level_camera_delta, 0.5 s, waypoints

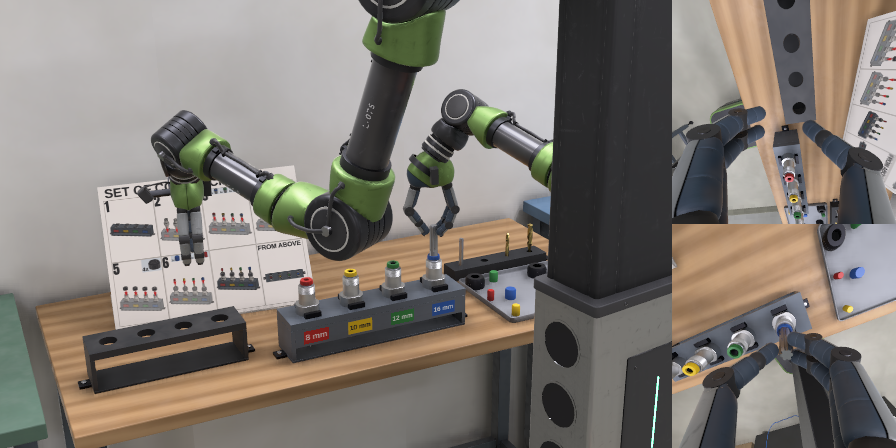R 166 664 1766, 3 100 0, 100 -3 9, 10, tips 0 -15 145, 12 12 147, -12 14 147. L -277 633 1601, 1 100 0, -14 0 99, 41, tips 0 29 145, 12 -28 147, -12 -29 147. Base. Camera 1690, -1 35 94, 100 3 0

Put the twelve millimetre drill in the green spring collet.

R500500500500500500513t500494500i500508500m500507500 L500500500500500500501t500500500i500500500m500499500 B500500500
